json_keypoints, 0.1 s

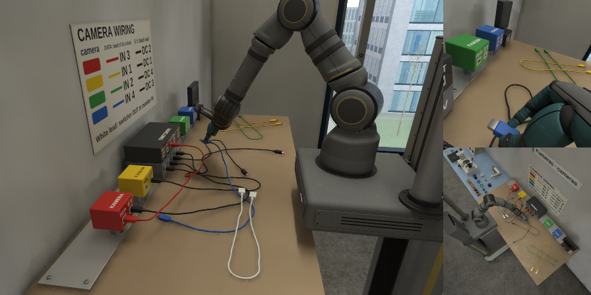R 470 -230 87, 49 -8 -87, -17 -99 0, 4, tips 12 27 105, 13 50 106, 6 38 53. Base. Camera 280 740 495, 13 -90 -41, -99 -14 1
{"arm": {"points": [410.6, -220.1, 190.7, 471.7, -218.0, 86.7, 467.7, -242.0, 86.7], "thumb": [12.2, 27.4, 105.0], "index": [12.9, 50.5, 106.0], "middle": [5.8, 38.1, 52.8]}, "base": [0.0, 0.0, 0.000]}

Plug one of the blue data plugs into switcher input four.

{"arm": {"points": [451.1, -215.6, 196.9, 511.2, -207.2, 92.9, 510.7, -227.2, 92.9], "thumb": [13.7, 43.1, 99.6], "index": [15.5, 35.6, 100.5]}}
